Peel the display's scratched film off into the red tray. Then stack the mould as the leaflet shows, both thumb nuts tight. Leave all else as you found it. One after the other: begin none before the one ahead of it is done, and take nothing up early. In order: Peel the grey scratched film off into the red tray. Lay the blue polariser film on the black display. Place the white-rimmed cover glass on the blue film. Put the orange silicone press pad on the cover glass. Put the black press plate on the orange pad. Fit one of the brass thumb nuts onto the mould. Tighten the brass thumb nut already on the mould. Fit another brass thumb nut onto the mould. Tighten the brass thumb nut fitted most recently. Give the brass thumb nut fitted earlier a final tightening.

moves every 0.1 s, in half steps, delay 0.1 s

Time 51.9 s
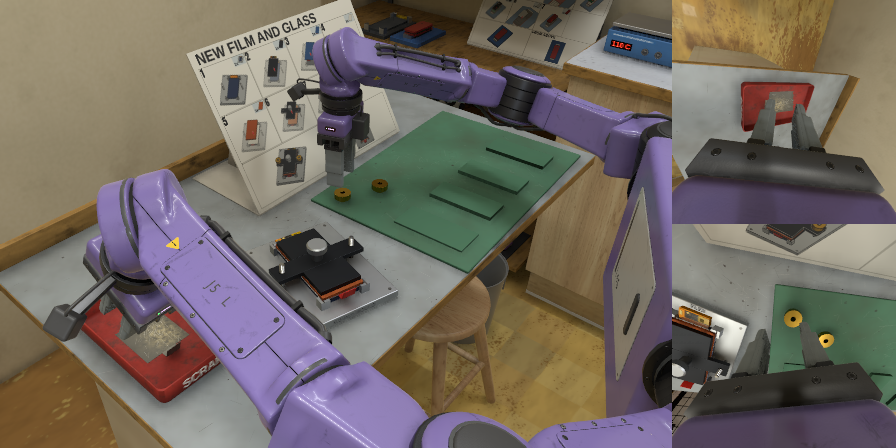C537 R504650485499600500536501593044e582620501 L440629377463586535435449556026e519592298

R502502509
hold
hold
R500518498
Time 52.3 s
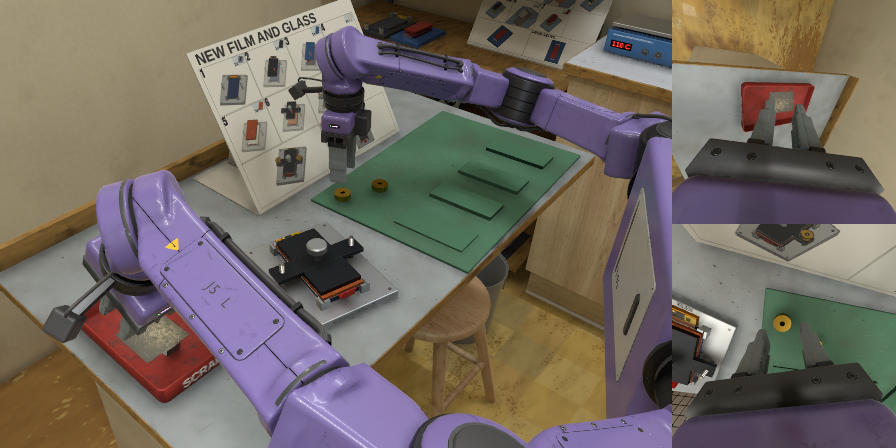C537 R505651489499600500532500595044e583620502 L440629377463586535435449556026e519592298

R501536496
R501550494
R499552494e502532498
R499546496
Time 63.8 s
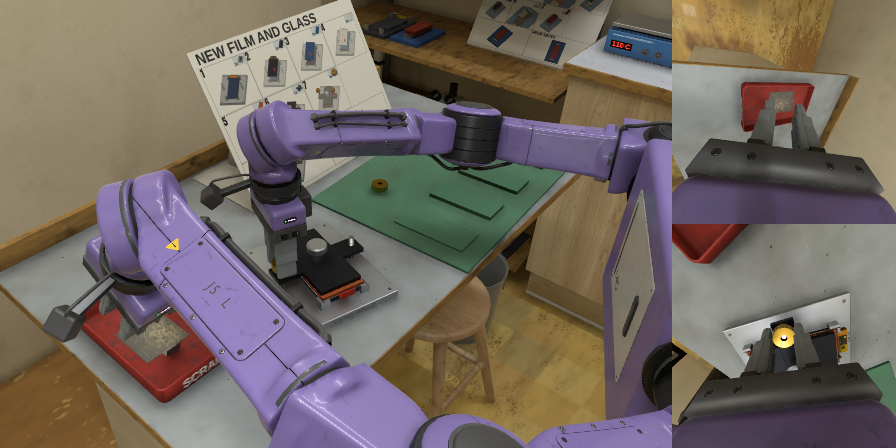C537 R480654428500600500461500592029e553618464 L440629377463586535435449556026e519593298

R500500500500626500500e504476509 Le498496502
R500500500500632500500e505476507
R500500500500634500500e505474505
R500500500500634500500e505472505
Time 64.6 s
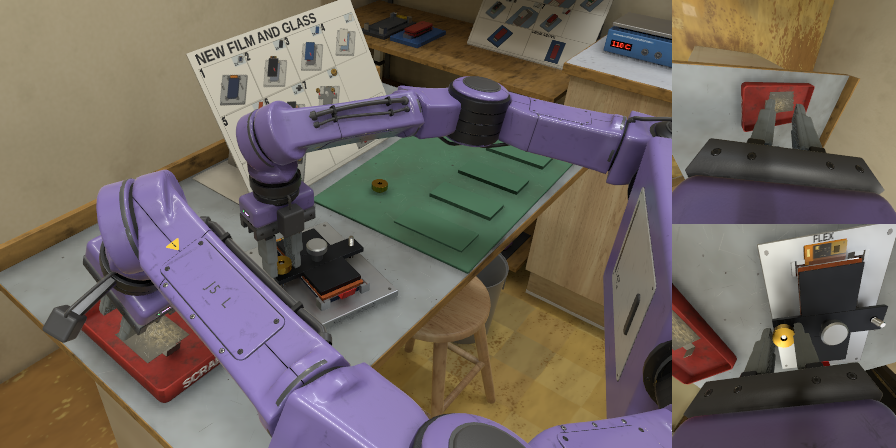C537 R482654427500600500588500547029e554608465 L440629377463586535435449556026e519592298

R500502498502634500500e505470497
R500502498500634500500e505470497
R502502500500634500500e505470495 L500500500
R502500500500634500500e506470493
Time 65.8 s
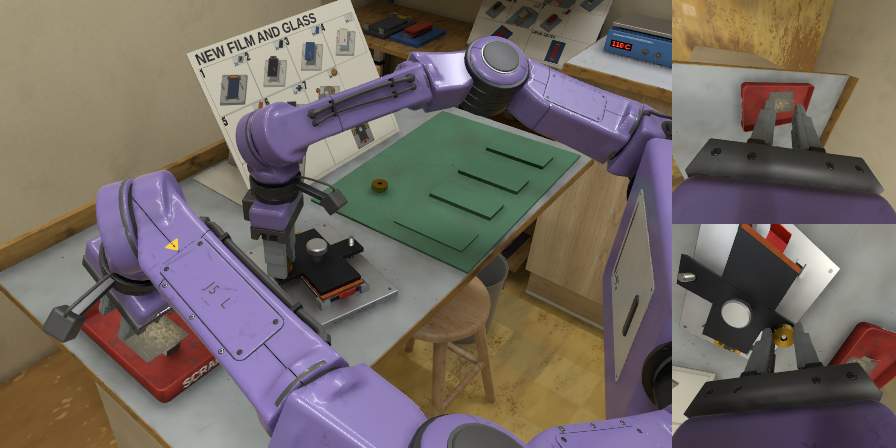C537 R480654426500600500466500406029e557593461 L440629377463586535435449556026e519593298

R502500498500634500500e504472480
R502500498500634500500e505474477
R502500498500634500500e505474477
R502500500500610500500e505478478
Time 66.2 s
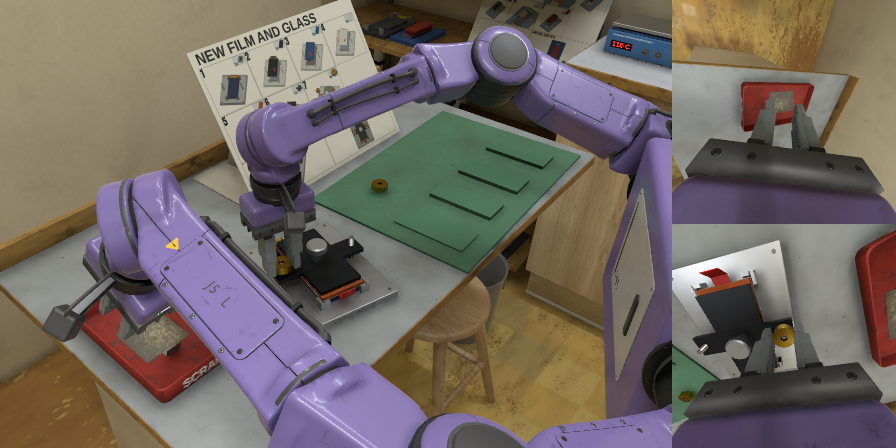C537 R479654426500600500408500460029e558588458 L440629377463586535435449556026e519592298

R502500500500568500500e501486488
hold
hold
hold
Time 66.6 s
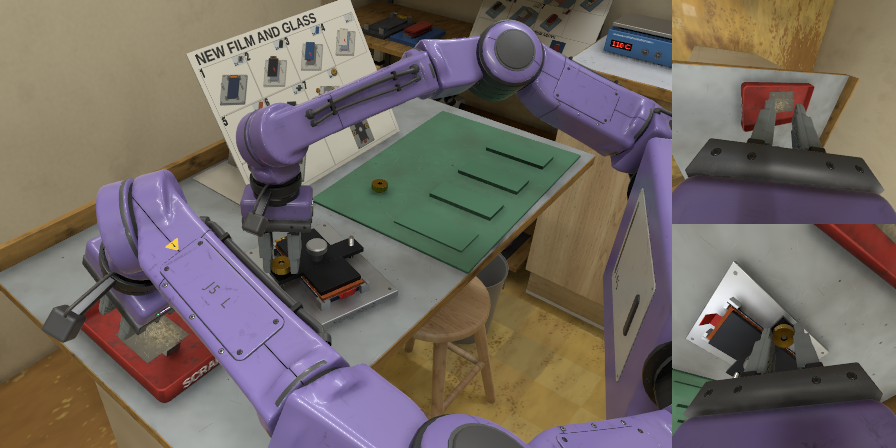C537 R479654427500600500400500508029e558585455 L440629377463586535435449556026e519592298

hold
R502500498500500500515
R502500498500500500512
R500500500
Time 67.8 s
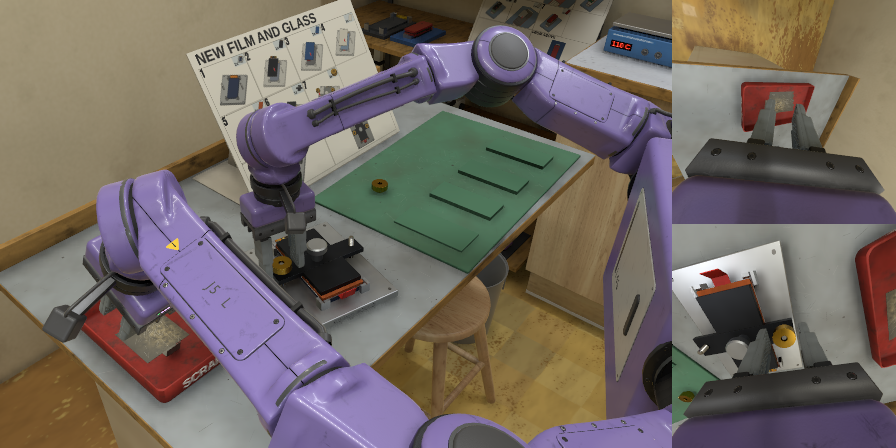C537 R479654426500600500418500442041e557589459 L440629377463586535435449556026e519592298

R502500500500368500500e492528517
R500500500500368500500e493530515
R498500502500368500500e493530513
R500502500500368500500e494532511
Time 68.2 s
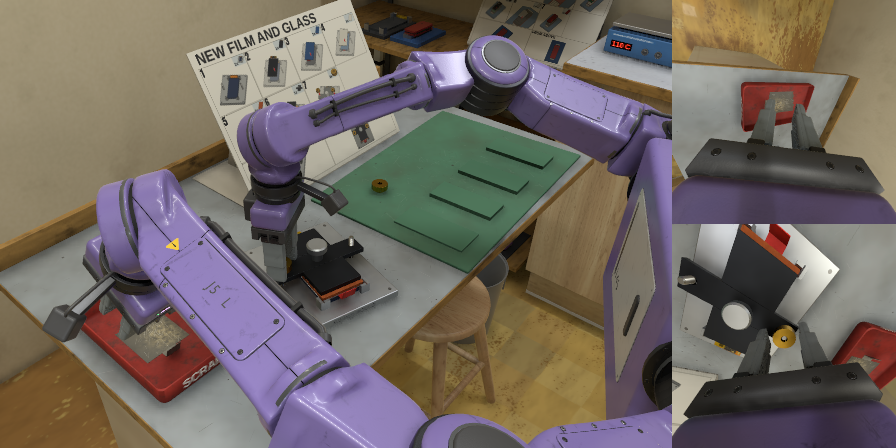C537 R480654425500600500484500401041e557594462 L440629377463586535435449556026e519592298

R500502500500368500500e494530511
R502500500500368500500e494530509
R500498500500368500500e494528509
R502500500500368500500e494530507
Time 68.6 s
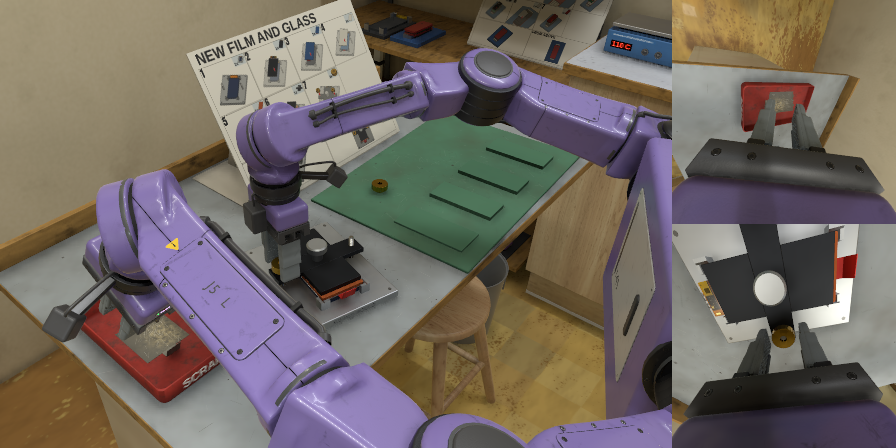C537 R481654425500600500559500419041e556599464 L440629377463586535435449556026e519592298

R500500500500368500500e495530505
R500502500500368500500e495532503
R500500500500368500500e496530501
R500500500500368500500e498530502
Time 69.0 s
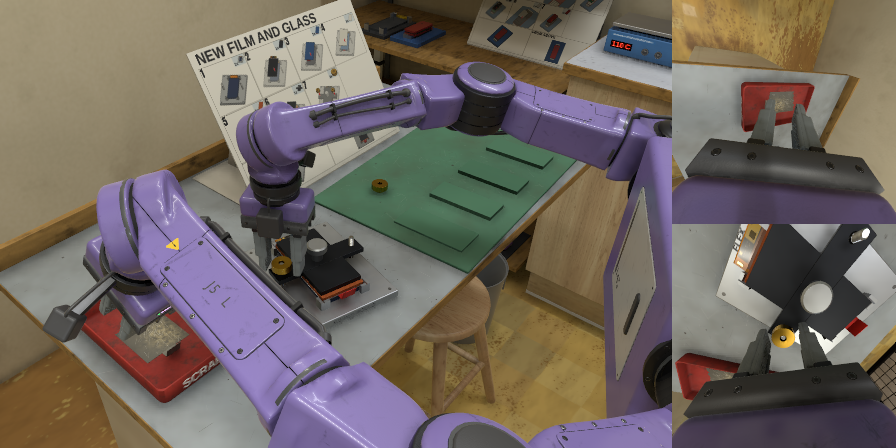C537 R482654426500600500599500485041e555604465 L440629377463586535435449556026e519592298

R500500500500368502500e497530503
R500500500500368502500e496530501
R500502498500368500500e497530497
R500500500500368500500e495530495
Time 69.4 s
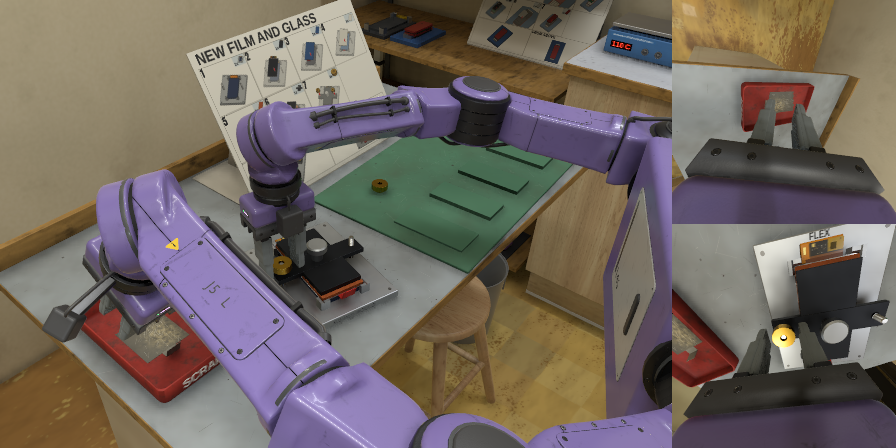C537 R482654427500600500580500560041e554610465 L440629377463586535435449556026e519592298

R500500500500368500500e497530495
R500500500500368500500e497530495
R500500500500368500500e497530495
R500500500500392500500
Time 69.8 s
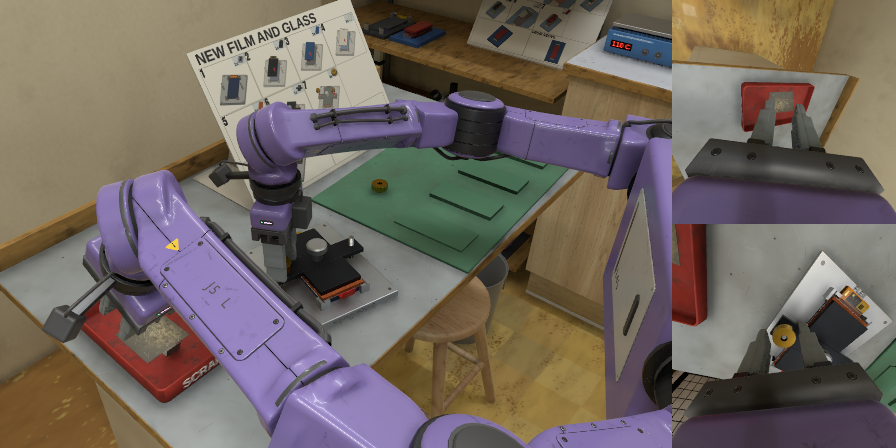C537 R481654427500600500513500599041e553615465 L440629377463586535435449556026e519592298

R500502502500434500500
R500500502
hold
hold
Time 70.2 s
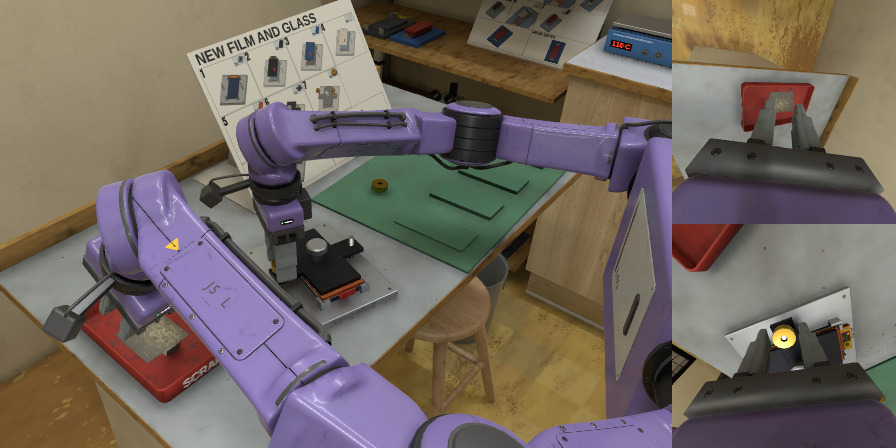C537 R480654428500600500466500594041e553618464 L440629377463586535435449556026e519592298

hold
R500500500500500500476
hold
hold
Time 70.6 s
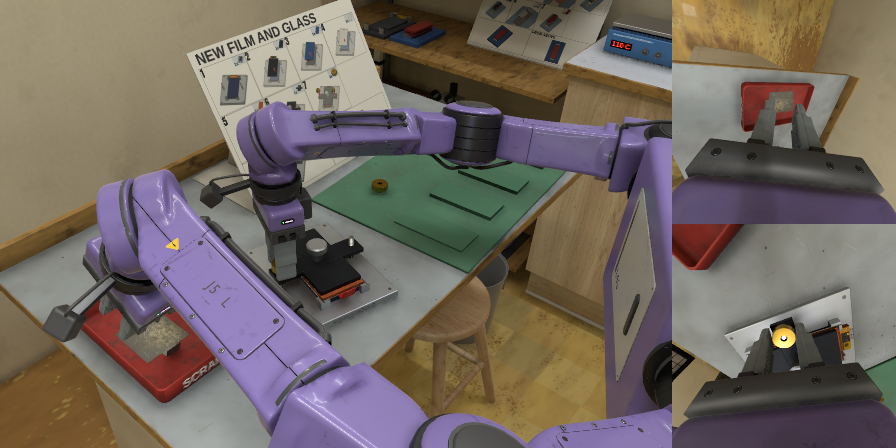C537 R480654428500600500465500594029e553618464 L440629377463586535435449556026e519592298

hold
R500500500500524500500
R500500500500566500500
R500500498500606500500e505480507
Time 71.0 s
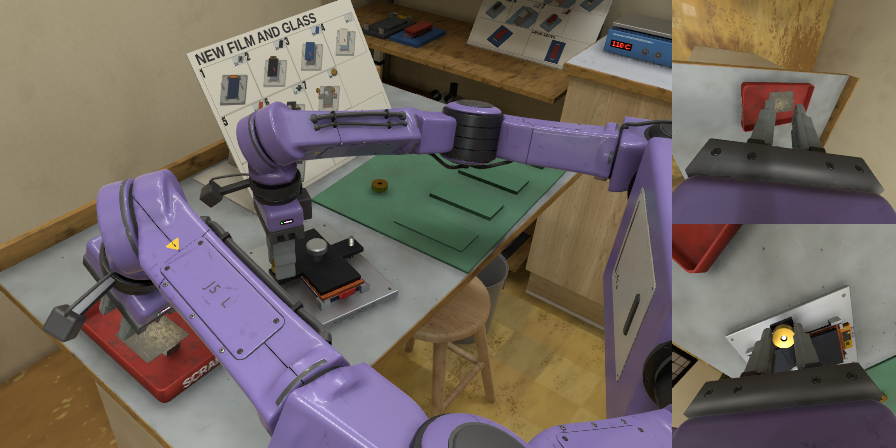C537 R480654428500600500472500596029e553617464 L440629377463586535435449556026e519592298

R500500498500626500500e505476507
R500500498500632500500e503476505
R500500498500634500500e505472505
R500500498500634500500e503470503
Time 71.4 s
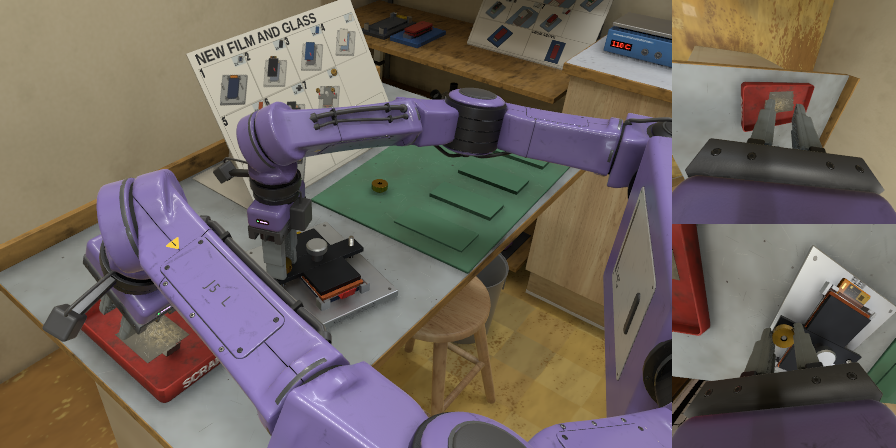C537 R481654427500600500544500590029e554613465 L440629377463586535435449556026e519592298

R502500498502634500500e503470503
R502500498502634500500e504470501
R502498500500634500500e504470501
R502498500500634500500e504470499
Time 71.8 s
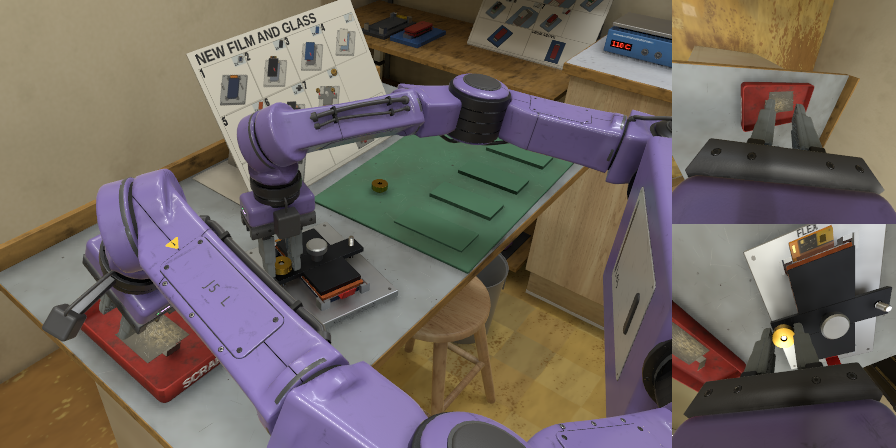C537 R482654426499600500595500531029e554608466 L440629377463586535435449556026e519592298

R502498500500634500500e505470497
R502498500500634500500e503468495
R502498498500634500500e504468493
R502498498500634500500e504468491
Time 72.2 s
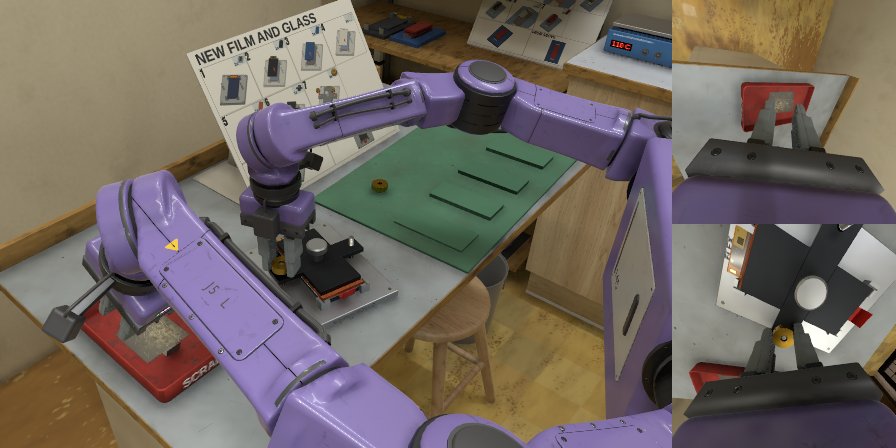C537 R481654426500600501588500453029e555603465 L440629377463586535435449556026e519592298

R502498498500634500500e504468489
R502498498500634500500e504470489
R502498500500634500500e505470487
R502498500500634500500e505470487
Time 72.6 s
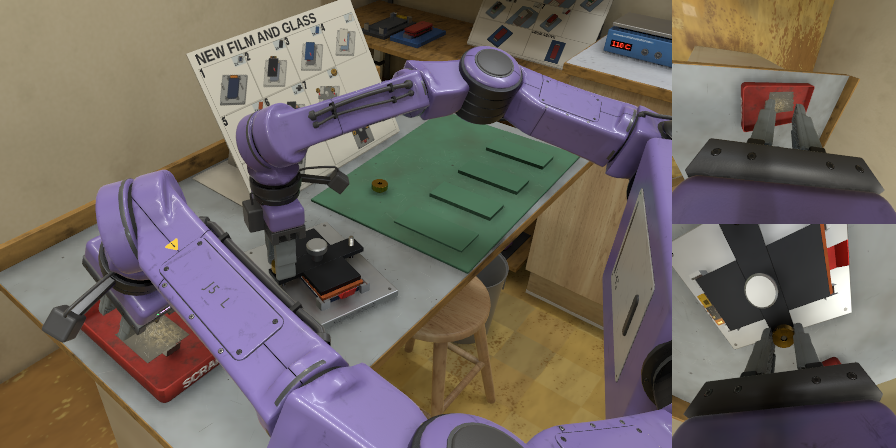C537 R480654425500600500527500404029e556598463 L440629377463586535435449556026e519592298

R502498500500634500500e505470485
R502498500500634500500e503470484
R502498498500634500500e504470480
R502498498500636500500e504470480
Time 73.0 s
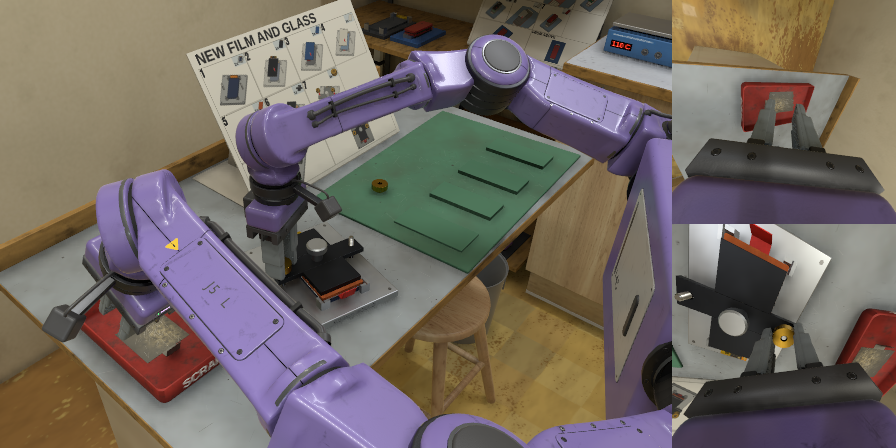C537 R479654426500600500450500413029e557593461 L440629377463586535435449556026e519592298

R502498500500636500500e505472478
R502498500500634500500e505472477
R502498498500634500500e505474475
R502498498500610500500e505478478
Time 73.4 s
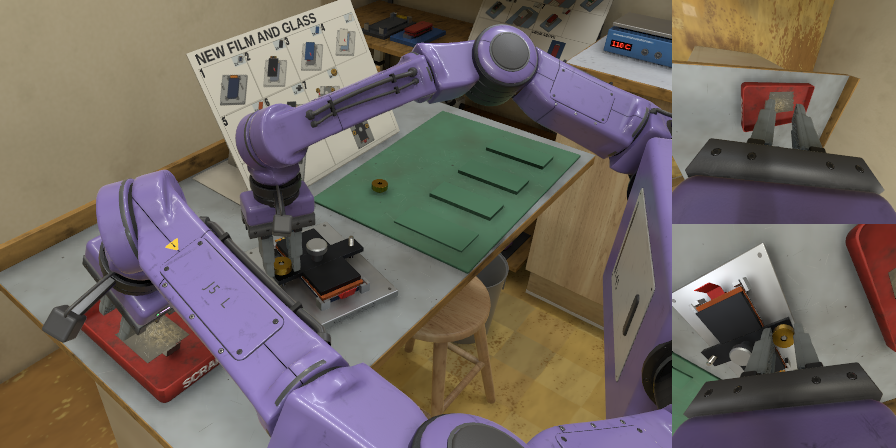C537 R479654427500600499403500477029e558588458 L440629377463586535435449556026e519592298

R502498498500568500500e503486486
Re499494494
hold
hold
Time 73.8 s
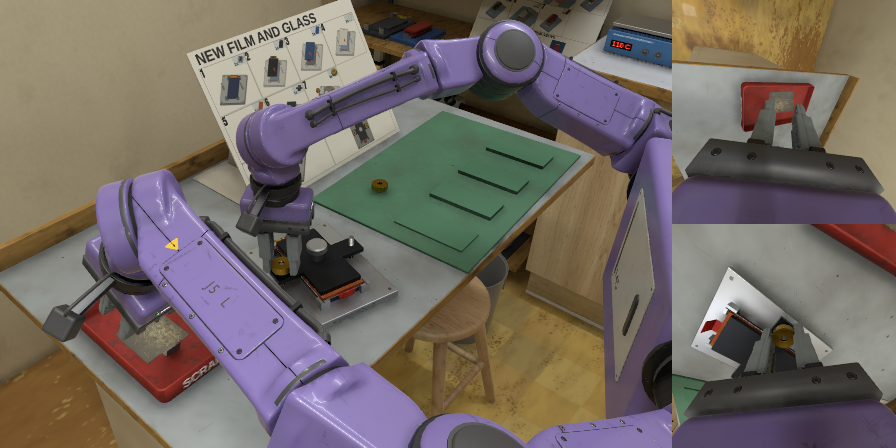C537 R479654427500600499401500516029e558585455 L440629377463586535435449556026e519592298

hold
R502498500500498500515
R502498500500498500512
hold
R500500500
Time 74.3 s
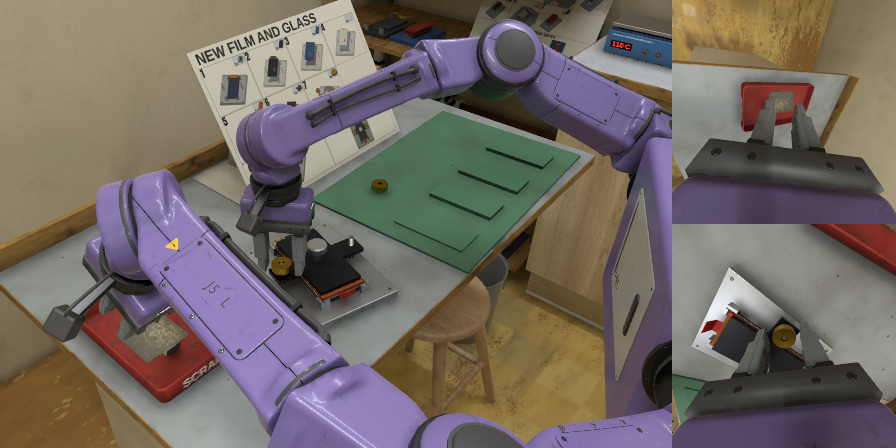C537 R479654427500600499401500516041e558585455 L440629377463586535435449556026e519592298

R500500500500494500500
R500500500500456500500
R500500500500414500500
R500500500500382500500e493524521
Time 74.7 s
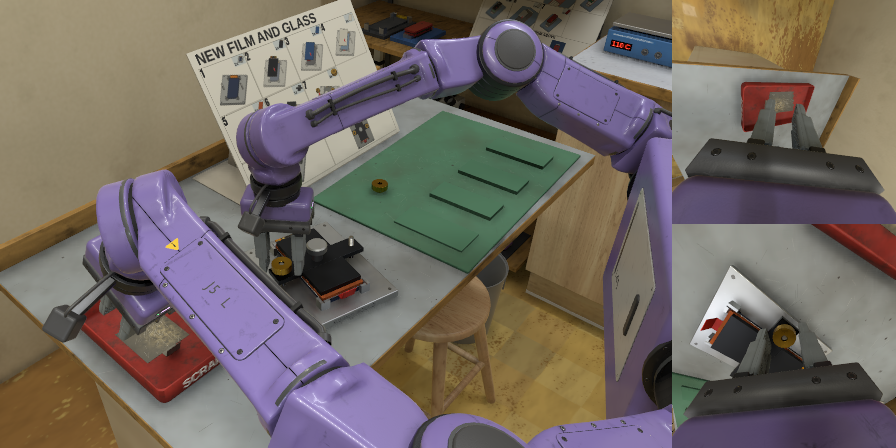C537 R479654427500600499400500509041e558585455 L440629377463586535435449556026e519592298

R500500500500370500500e493528523
R500500500500366500500e493530525
R500500500500366500500e493530521
R500500500500366500500e494530519
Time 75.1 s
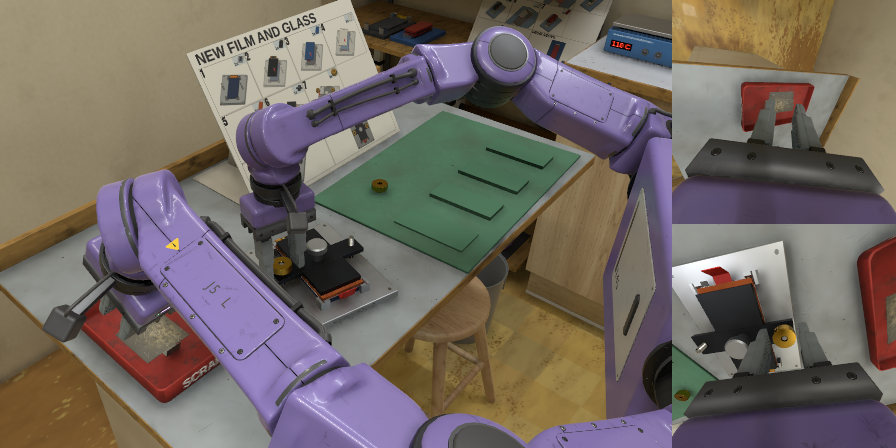C537 R479654426501600500420500440041e557589459 L440629377463586535435449556026e519592298

R500500500500366500500e494530517
R500500500500366500500e495530515
R500500500500366500500e495530513
R500502500500366500500e496530511
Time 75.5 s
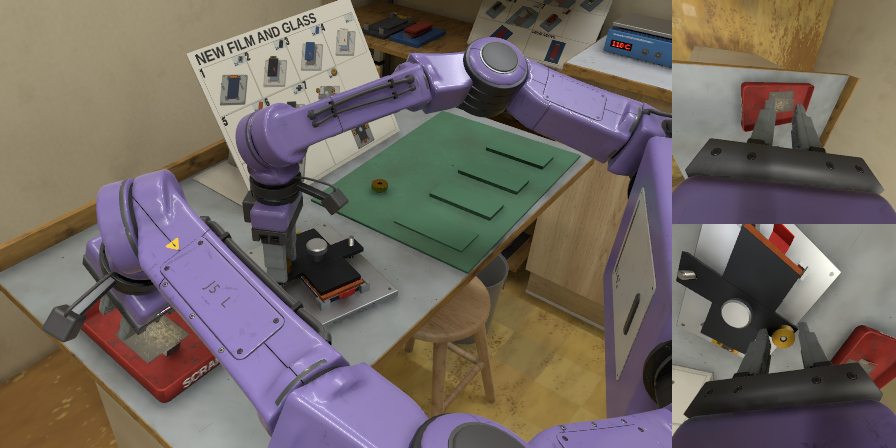C537 R480654425501600500488500401041e556595462 L440629377463586535435449556026e519592298

R500500500500366500500e496530509
R500500500500366500500e496530509
R500500500500366500500e496530509
R500500500500368500500e496530507
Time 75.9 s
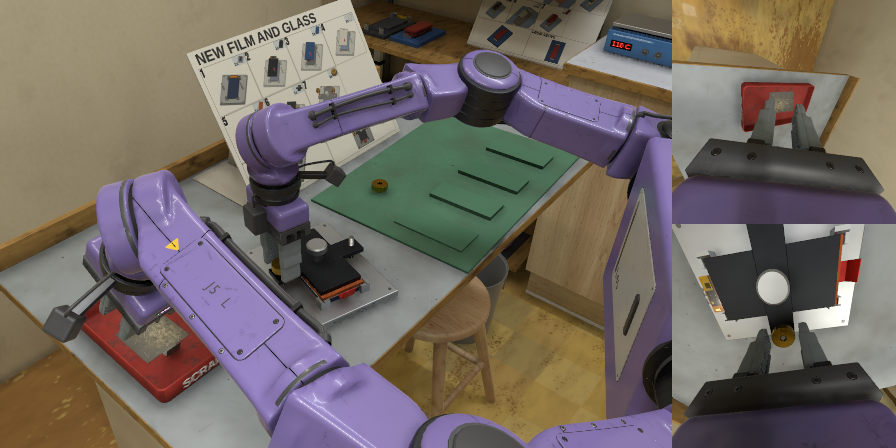C537 R481654425501600500563500423041e555600464 L440629377463586535435449556026e519592298

R502500500500368500500e496532507
R502500500500366500500e497532505
R500500500500366500500e497530503
R500500502500366500500e496530501
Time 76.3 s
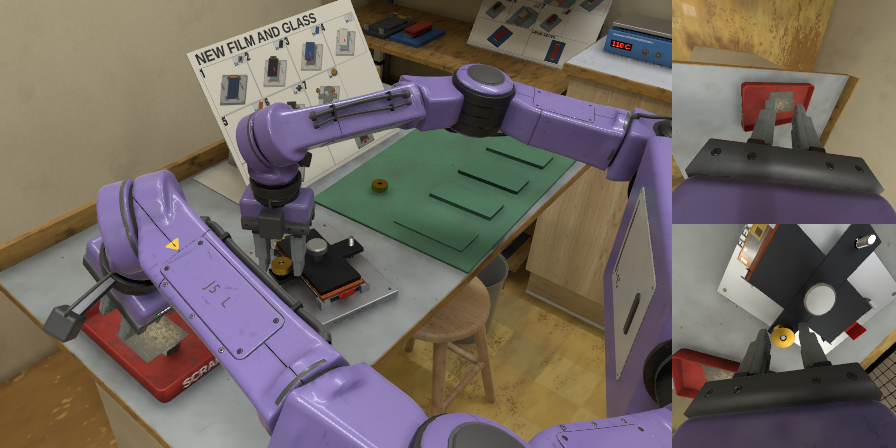C537 R482654426500600500600500491041e555605465 L440629377463586535435449556026e519592298

R500500502500366500500e496530499
R500502500500366500500e497530497
R500502500500366500500e497530497
R500500500500366502500e496530499
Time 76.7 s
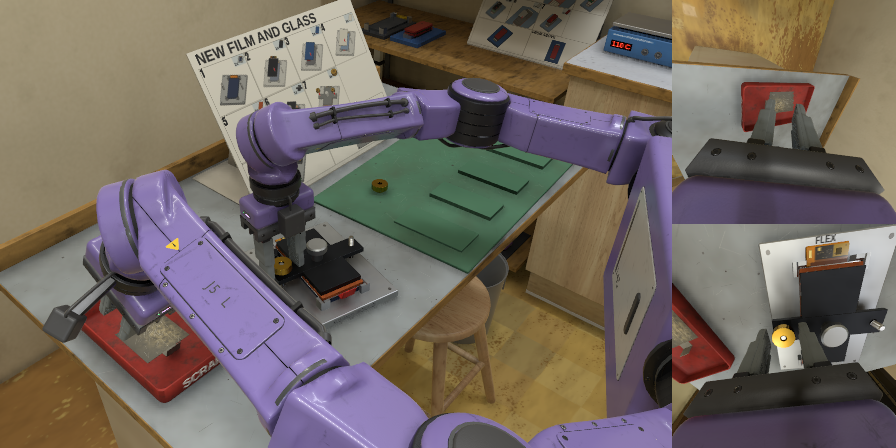C537 R482654427500600500575500566041e554610465 L440629377463586535435449556026e519592298

R500500500500366500500e497530495
R500500500500366500500e497530495
R500500500500374500500e497528493
R500500500500412500500
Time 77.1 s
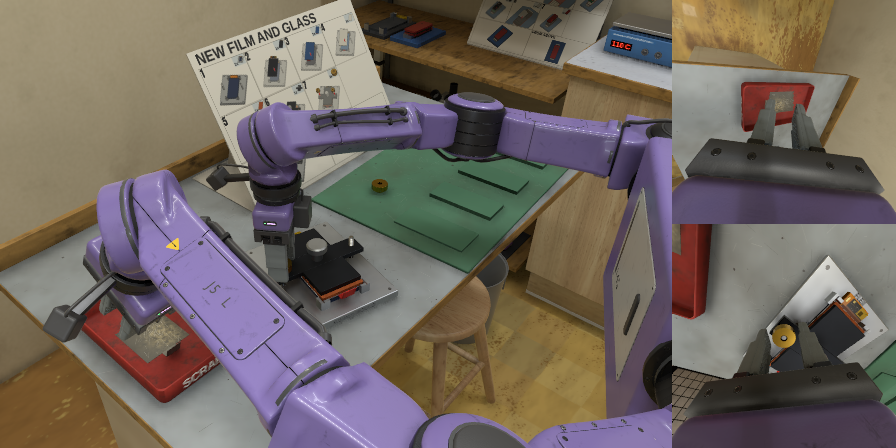C537 R481654428500600500505500600041e553616464 L440629377463586535435449556026e519592298

R500500500500454500500
R500498500500484500500
hold
hold
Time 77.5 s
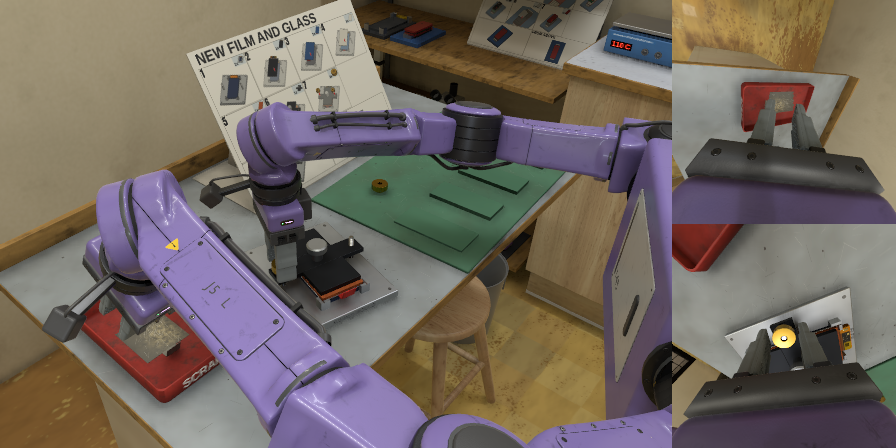C537 R480654428500600500466500594041e553618464 L440629377463586535435449556026e519592298

R500500500500500500476
hold
hold
hold
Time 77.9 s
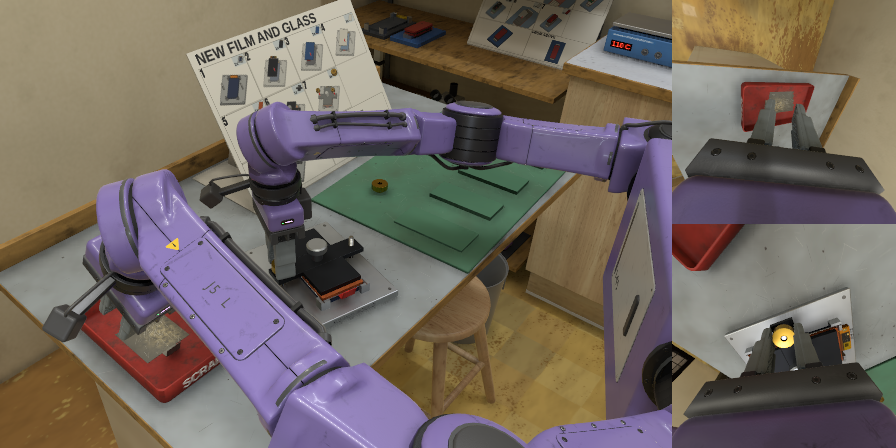C537 R480654428500600500466500594029e553618464 L440629377463586535435449556026e519592298

R500500500500508500500
R502500500500546500500
R502500500500588500500e503482507
R502500500500618500500e506478509
R502500500500630500500e505474507
